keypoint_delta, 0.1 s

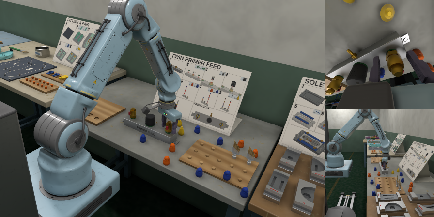R 50 604 984, 1 100 0, 62 0 -78, 55. Base. Camera 662, 3 47 88, 100 -7 0

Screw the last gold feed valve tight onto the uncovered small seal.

R497500497491500492509500509 B500500500
